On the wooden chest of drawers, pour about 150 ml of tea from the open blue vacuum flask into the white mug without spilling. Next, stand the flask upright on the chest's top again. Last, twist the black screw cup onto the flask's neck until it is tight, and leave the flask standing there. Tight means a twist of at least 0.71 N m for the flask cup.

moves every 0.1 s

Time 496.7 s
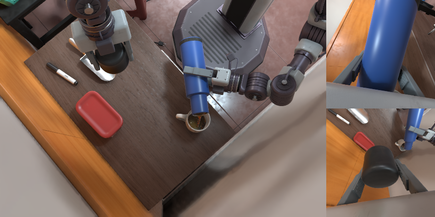C582 R468687305508596474596500528071e484620384 L514760318405519523518598494072e621744348

hold
L500497502501500500500
hold
hold
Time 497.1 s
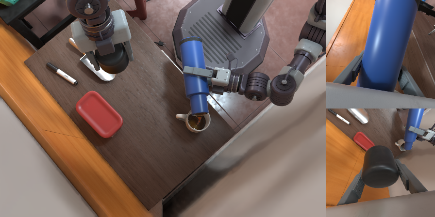C582 R468687305508596474596500528071e484620384 L514760318405519523518598494072e621744348

hold
L501497501
L501497501501500500500
hold
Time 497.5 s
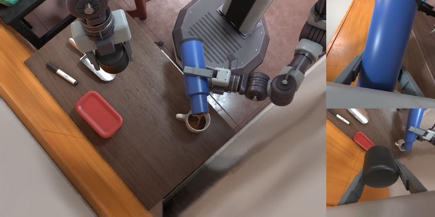C582 R468687305508596474596500528071e484620384 L514760318405519523518598495072e621744348

hold
hold
hold
hold
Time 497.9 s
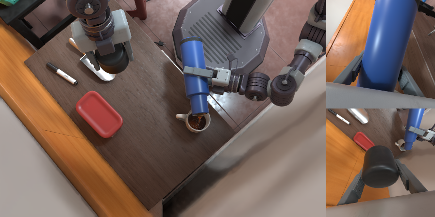C582 R468687305508596474596500528071e484620384 L514760318405519523518598495072e621744348

hold
hold
hold
hold
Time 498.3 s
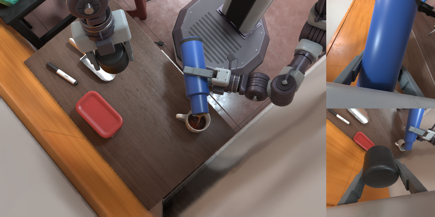C582 R468687305508596474596500528071e484620384 L514760318405519523518598495072e621744348

hold
hold
hold
hold
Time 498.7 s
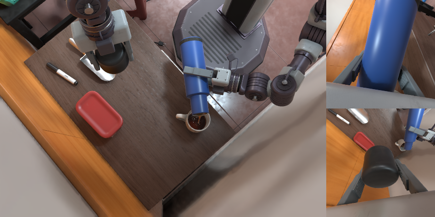C582 R468687305508596474596500528071e484620384 L514760318405519523518598495072e621744348

L500497502
L500497502501500501500
hold
L500497501501500500500
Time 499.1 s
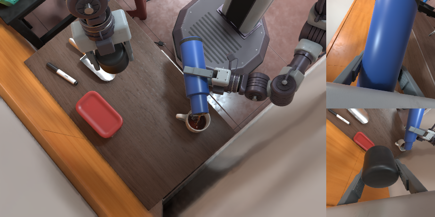C582 R468687305508596474596500528071e484620384 L514760318404518523518598496072e621744348

hold
hold
L501497502
hold
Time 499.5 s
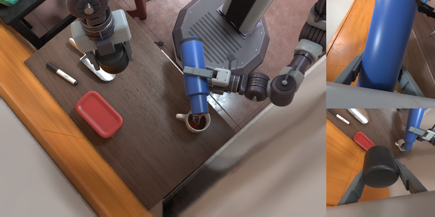C582 R468687305508596474596500528071e484620384 L514759318405518524518598496072e621744348

hold
hold
hold
hold
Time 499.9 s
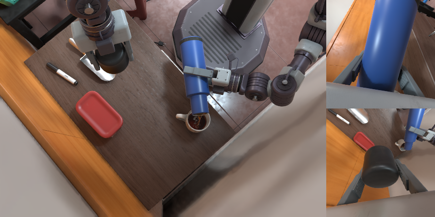C582 R468687305508596474596500528071e484620384 L514759318405518524518598496072e621744348

hold
hold
hold
hold
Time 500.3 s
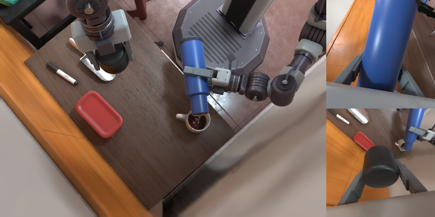C582 R468687305508596474596500528071e485620384 L514759318405518524518598496072e621744348

hold
hold
hold
hold
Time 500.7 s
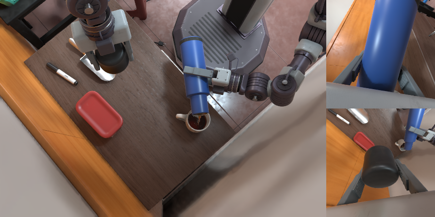C582 R468687305508596474596500528071e485620384 L514759318405518524518598496072e621744348

hold
hold
hold
hold
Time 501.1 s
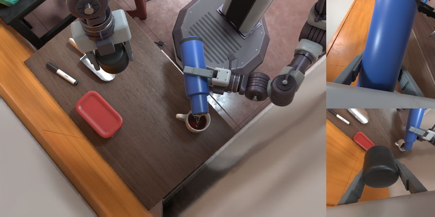C582 R468687305508596474596500528071e485620384 L514759318405518524518598496072e621744348

hold
hold
hold
hold
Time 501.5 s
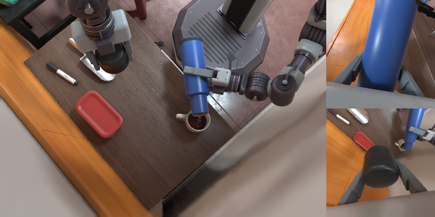C582 R468687305508596474596500528071e485620384 L514759318405518524518598496072e621744348

hold
hold
L500498501501500500500
L500497501
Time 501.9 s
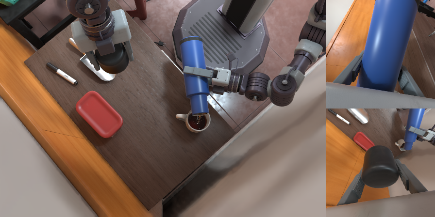C582 R468687305508596474596500528071e485620384 L514759318405518524518598497072e621744348

hold
L501497502501500501500
hold
hold
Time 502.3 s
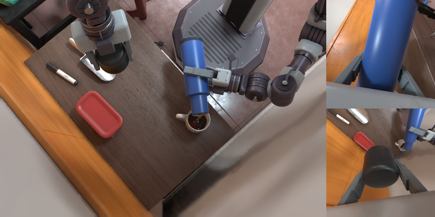C582 R468687305508596474596500528071e485620384 L514759318404517524517598498072e621744348

L500498501
hold
hold
hold
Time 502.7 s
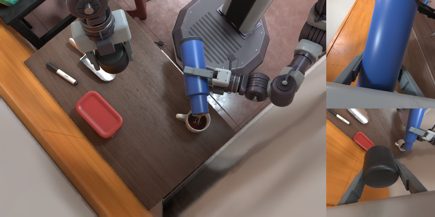C582 R468687305508596474596500528071e485620384 L514759318404517524517598498072e621744348

hold
hold
hold
hold
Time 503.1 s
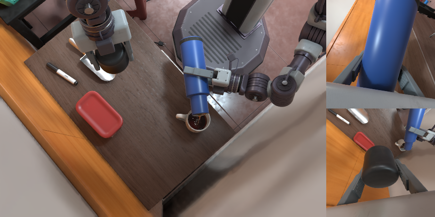C582 R468687305508596474596500528071e485620384 L514759318404517524517598498072e621744348

hold
hold
hold
hold
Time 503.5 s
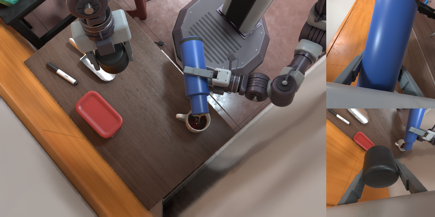C582 R468687305508596474596500528071e485620384 L514759318404517524517598498072e621744348

hold
hold
hold
hold
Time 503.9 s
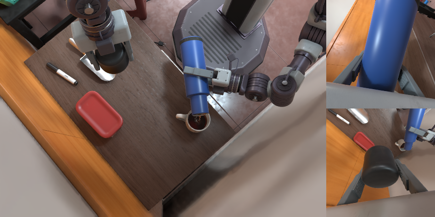C582 R468687305508596474596500528071e485620384 L514759318404517524517598498072e621744348

hold
L500501502498500499500
L500505502494500499500
L501510502491500499500
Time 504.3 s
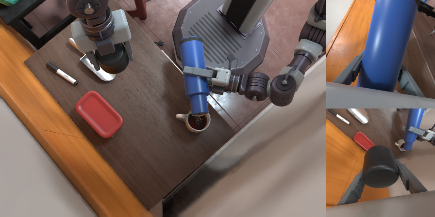C582 R468687305508596474596500528071e485620384 L514760318405519523518598494072e621744348

L501513502489500499500
L501514501488500499500
L500512501487500499500
L501506499486499499500
